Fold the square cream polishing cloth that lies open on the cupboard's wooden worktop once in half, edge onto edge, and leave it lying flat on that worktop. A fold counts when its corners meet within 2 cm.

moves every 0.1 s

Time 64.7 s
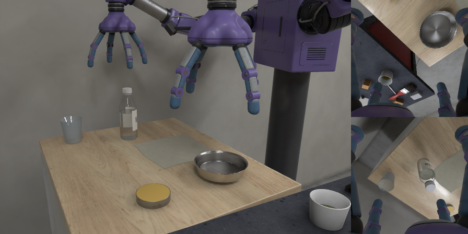C516 R445525538500600500552500414195t500390679i609500679m500609679r391500679 L523530411500600500448500586196t500610679i610500679m500390679r390500679

Lt500499500i499500500m500501500r501500500
L500497500t500488500i488500500m500512500r512500500
L500492500i488500500m500512500r512500500
L500492500t500490500i489500500m500511500r511500500
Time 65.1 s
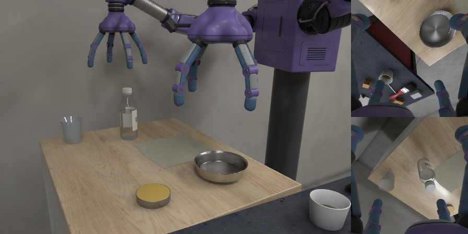C516 R445525538500600500552500414195t500390679i609500679m500609679r391500679 L523528411500600500448500586177t500598679i598500679m500402679r402500679

L500496500t500494500i489500500m500511500r511500500
Lt500495500i489500500m500511500r511500500
Lt500495500i489500500m500511500r511500500
Lt500493500i489500500m500511500r511500500
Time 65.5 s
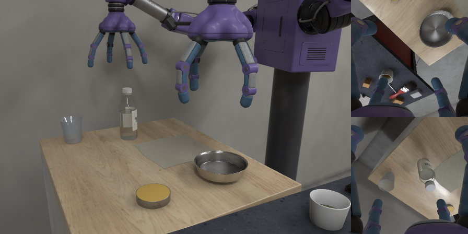C516 R445525538500600500552500414195t500390679i609500679m500609679r391500679 L523527411500600500448500586159t500592679i587500679m500413679r413500679

Lt500492500i489500500m500511500r511500500
Lt500492500i489500500m500511500r511500500
Lt500491500i489500500m500511500r511500500
Lt500491500i488500500m500512500r512500500
